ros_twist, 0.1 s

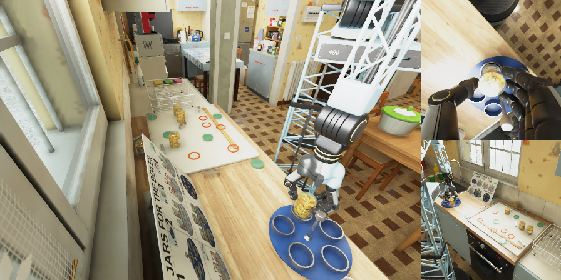R 629 -32 96, -1 3 -100, 5 100 3, 53, tips 0 -37 176, 30 30 177, 0 39 179, -30 29 177. Camera 1113 -154 589, -75 -34 -57, -43 90 2

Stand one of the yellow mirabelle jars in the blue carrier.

twist: {linear: {x: 0.000, y: 0.000, z: -0.048}, angular: {x: 0.00, y: 0.00, z: 0.00}}
gripper: {position: 0.037}
thumb: {thumb_x: 0.000, thumb_y: 0.000, thumb_z: 0.000}
index: {index_x: 0.000, index_y: 0.000, index_z: 0.000}
middle: {middle_x: 0.000, middle_y: 0.000, middle_z: 0.000}
ring: {ring_x: 0.000, ring_y: 0.000, ring_z: 0.000}
